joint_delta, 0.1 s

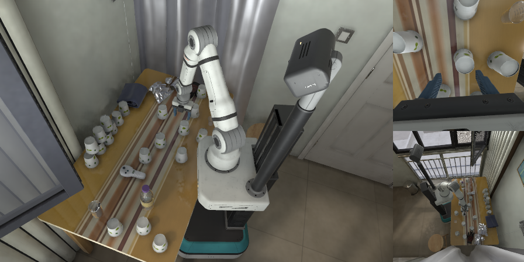R joints 62 40 127 -1 13 -134, 249 -362 142, 0 0 -100, -95 30 0, 71. Torso joints 614. Base. Camera 281 649 1297, -8 -61 -79, -100 1 9

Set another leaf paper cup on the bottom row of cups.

R519504523486474494500 B500500500
